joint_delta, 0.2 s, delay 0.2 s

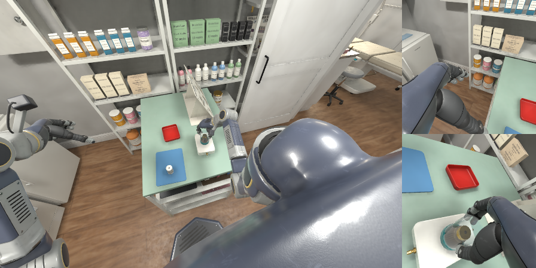R joints 50 19 -20 85 34 -78 -49, 485 -363 114, 0 -1 -100, 94 35 0, 48, tips 15 15 124, 24 78 125, 6 78 125, -10 42 56, -22 41 51. L joints 21 48 -30 108 26 -95 59, 560 113 411, 24 -54 -81, -93 -35 -4, 96, tips 15 12 123, 21 -106 124, 4 -106 125, -13 -107 122, -28 -104 102. Torso joints 765. Base. Head -36 52. Camera 95 -45 760, 50 -37 -79, -59 -81 0

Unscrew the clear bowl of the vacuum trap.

R495693430246694310070485t501526495i498486498m500487497r500500500l500500500 L500501500501500498501500 B500500500 E500499
